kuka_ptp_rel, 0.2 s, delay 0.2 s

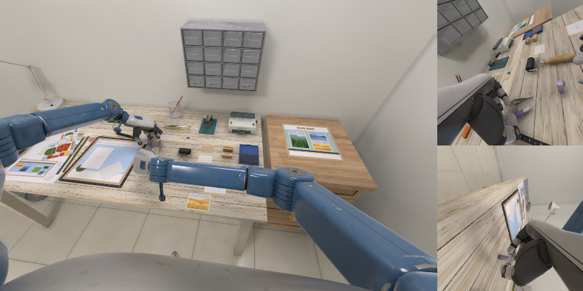R joints 56 -5 -90 85 12 -53 -1, 649 385 811, 71 0 -71, -1 100 0, 18, tips 22 39 176, 22 95 177, 9 62 105, -14 57 94, -30 56 85. L joints 76 55 -100 62 -51 46 115, 824 496 788, -1 0 -100, -62 78 0, 12, tips 25 -43 154, 25 -91 156, 9 -61 105, -14 -57 94, -30 -55 84. Torso joints 380. Camera 139 15 1496, 70 9 -71, 13 -99 0

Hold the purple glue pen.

R: PTP_REL {A1 0.14, A2 -1.17, A3 0.16, A4 -2.95, A5 0.52, A6 1.72, A7 -0.68}
R: GRIP(17.2)
R: SET_thumb({thumb_x -0.6, thumb_y -4.8, thumb_z 1.2})
R: SET_index({index_x -0.4, index_y 4.2, index_z 1.3})
R: SET_middle({middle_x -0.1, middle_y -0.2, middle_z 1.6})
R: SET_ring({ring_x 0.1, ring_y -0.1, ring_z 1.7})
R: SET_little({little_x -0.7, little_y 0.0, little_z 1.0})
L: PTP_REL {A1 -1.28, A2 -0.98, A3 0.60, A4 -1.98, A5 0.77, A6 0.06, A7 -1.58}
L: GRIP(10.0)
L: SET_thumb({thumb_x 0.0, thumb_y 0.9, thumb_z 0.3})
L: SET_ring({ring_x 0.0, ring_y 0.4, ring_z 1.1})
